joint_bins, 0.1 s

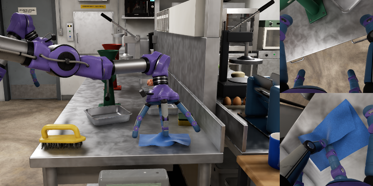R joints 66 10 22 24 -121 -16, 728 -471 914, -20 -33 -92, 63 68 -38, 0, tips 0 -8 181, 115 0 177, 0 7 183, -122 0 175. L joints 30 -11 116 72 -158 143, 629 153 1092, 46 -23 -85, -37 -93 5, 195, tips 0 110 179, 110 0 179, 0 -110 179, -110 0 179. Camera -88 -1166 1308, 68 70 -22, 71 -70 0

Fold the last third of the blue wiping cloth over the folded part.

126 128 133 132 126 129 0 128 126 129 130 128 127 129 130 129 127 128 127 128 128 128 128 128 128 255 128 128 128 128 128 128 128 128 128 128 128 128
